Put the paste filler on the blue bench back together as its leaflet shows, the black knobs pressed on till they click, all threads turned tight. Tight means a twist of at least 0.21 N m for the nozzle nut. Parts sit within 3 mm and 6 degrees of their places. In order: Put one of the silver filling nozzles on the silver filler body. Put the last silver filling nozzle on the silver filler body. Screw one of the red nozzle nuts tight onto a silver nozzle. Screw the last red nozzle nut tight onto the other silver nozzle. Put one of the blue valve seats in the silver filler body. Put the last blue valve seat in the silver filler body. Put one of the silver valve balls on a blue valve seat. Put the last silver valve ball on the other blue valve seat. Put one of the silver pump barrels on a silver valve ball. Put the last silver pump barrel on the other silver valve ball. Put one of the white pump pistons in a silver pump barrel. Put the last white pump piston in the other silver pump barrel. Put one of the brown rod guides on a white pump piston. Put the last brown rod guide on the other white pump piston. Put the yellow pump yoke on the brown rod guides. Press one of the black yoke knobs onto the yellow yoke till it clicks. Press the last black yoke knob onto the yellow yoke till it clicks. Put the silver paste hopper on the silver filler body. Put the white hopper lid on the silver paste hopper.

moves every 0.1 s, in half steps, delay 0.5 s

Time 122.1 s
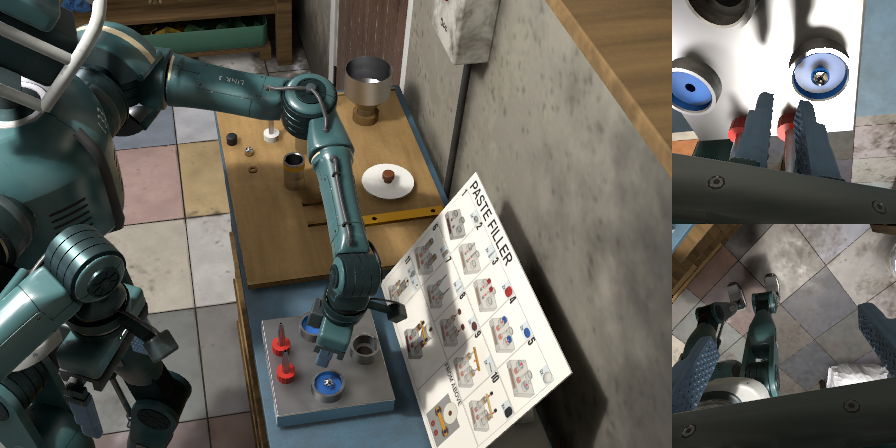C545 R443715388500600500470500405110e389689344 L502786457480598505476500403018e498709528

L471502610501518502500e466488596
L473502609501518502500e460488591
L471502607501518502500e451494592
L470502608501518502500e443496591
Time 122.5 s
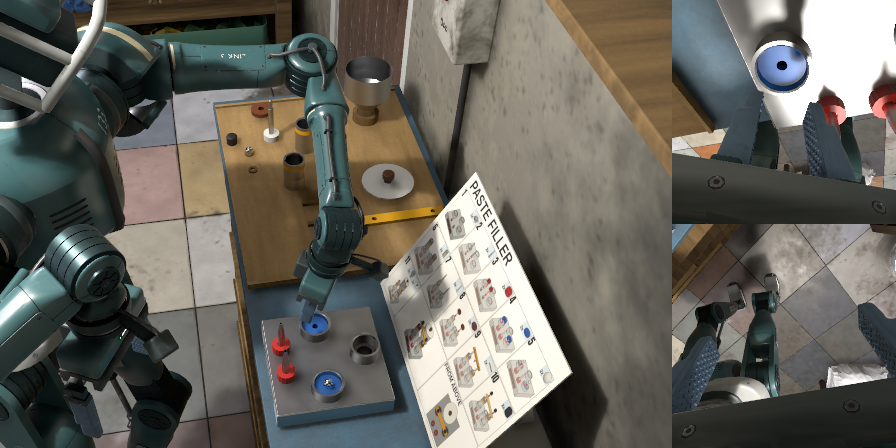C545 R443715388500600500470500405110e389689344 L497786480481598507464500407034e495707549

L470502608501518502500e433498591
L471502607498516501500e423498588
L471502607498516501500
L471502607501518502500
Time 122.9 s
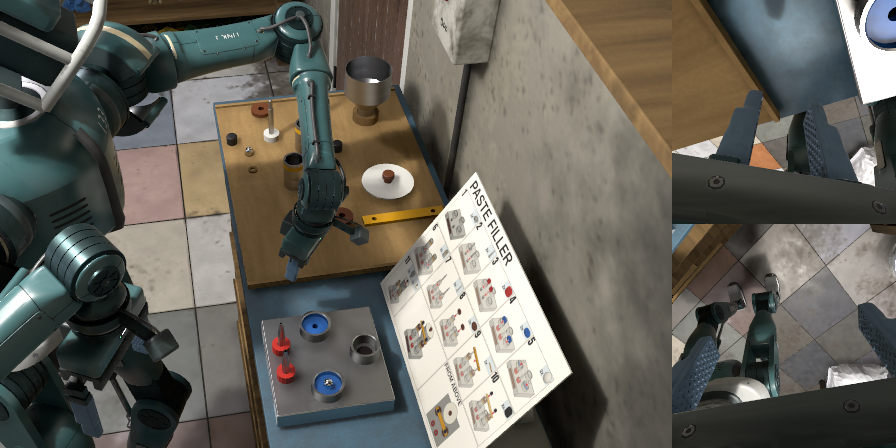C545 R443715388500600500470500405110e389689344 L491786504482598510452500412034e487705570

L471502607503518500500
L473502606500518500500
L471502607500518500500
L471502607501516502500
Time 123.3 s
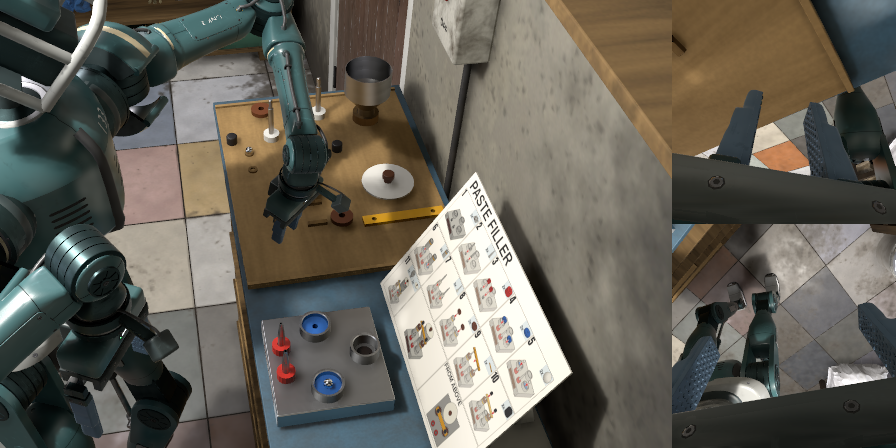C545 R443716388500600500470500405110e389689344 L485787527483598511442499419034e470705589

L471502607501516502500
L474502608500518500500e387508515
L474502608500518500500e394504507
L473504606500518500500e404500500
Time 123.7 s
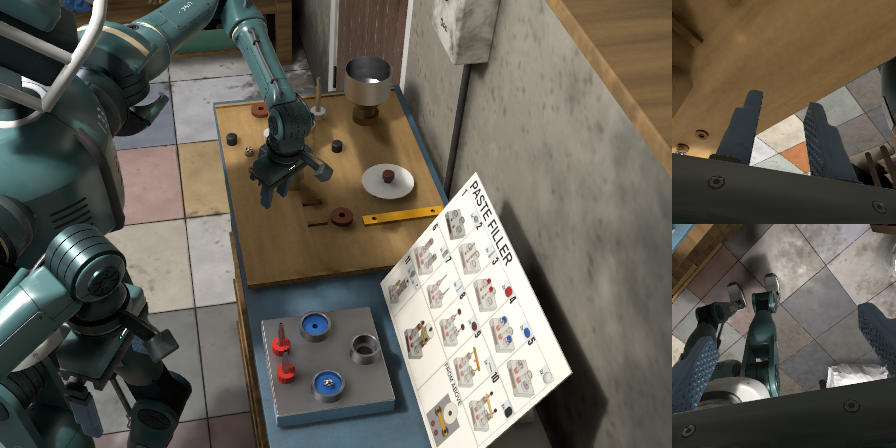C545 R443715388500600500470500405110e389689344 L479787550485598514431500427034e445707603

L471504607500518500500e416498494
L475506602502518499500e428492493
L480514578503514500500e456494494
L488520551501508502500
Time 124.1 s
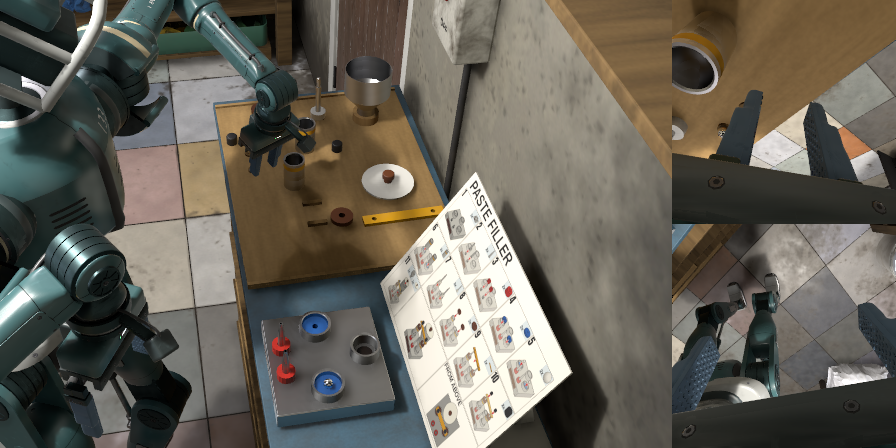C545 R443715388500600500470500405110e389689344 L474787573487598516423500437034e421708607

L493514525500504500500
hold
hold
hold
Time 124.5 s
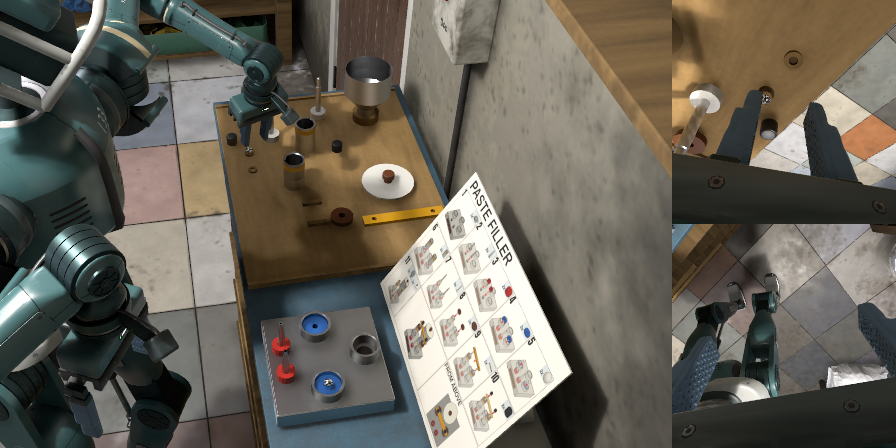C545 R443715388500600500470500405110e389689344 L468788596489598517415500447034e406707605

hold
hold
L500516503
L497532507
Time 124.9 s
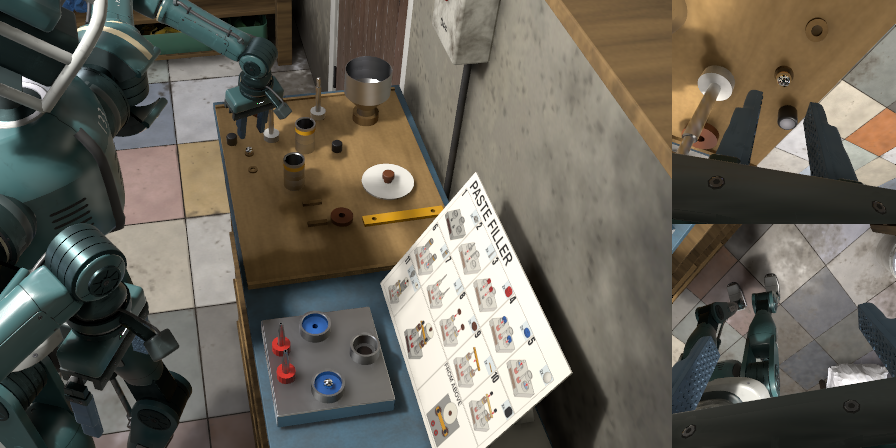C545 R443715388500600500470500405110e389689344 L467791600490598518414500449034e405707605

L495548511
L494554512
L494550509e518512501
L495538506
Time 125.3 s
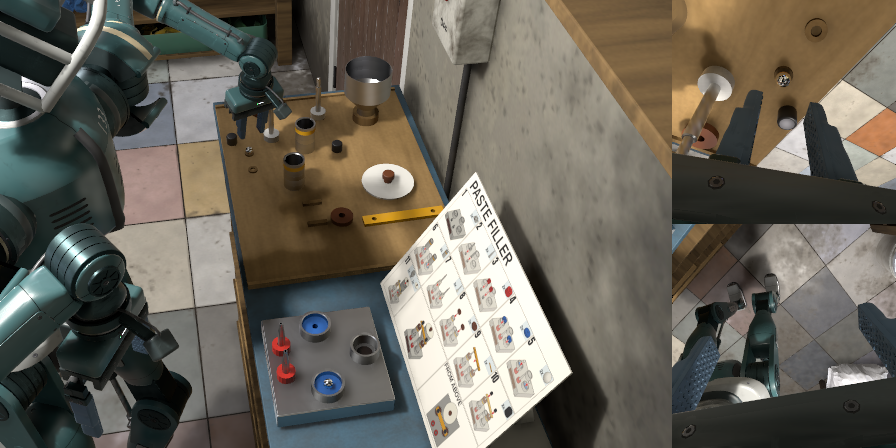C545 R443715388500600500470500405110e389689344 L467792600490598518414500449034e406707605

L498522504
hold
hold
hold
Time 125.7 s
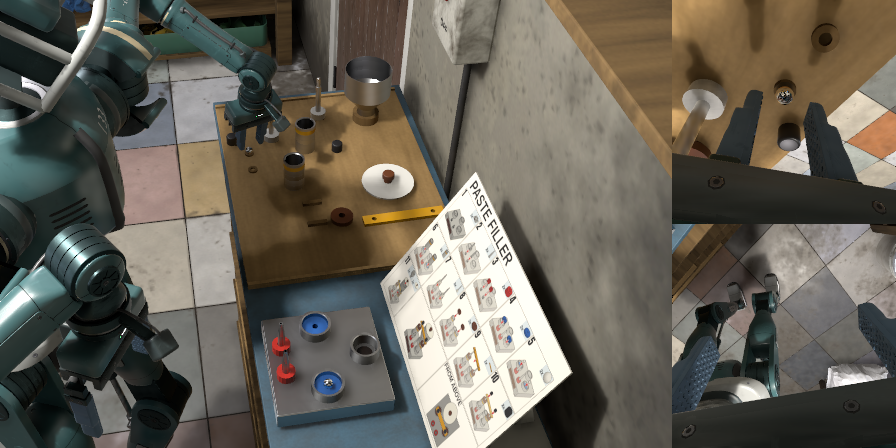C545 R443715388500600500470500405110e389689344 L466803603489598518414500449034e410708606

L500500500500500500466
hold
hold
hold
hold
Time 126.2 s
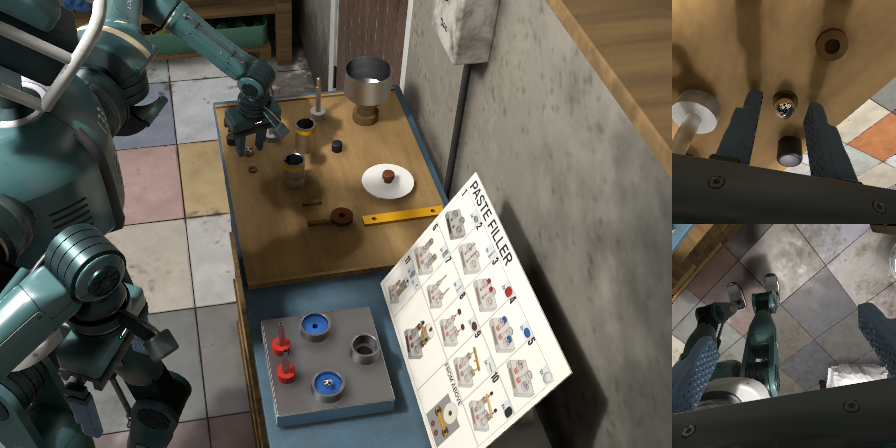C545 R443715388500600500470500405110e389689344 L466805603490598518414500449034e411708606

hold
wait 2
L501488494
L503470488
L510460463
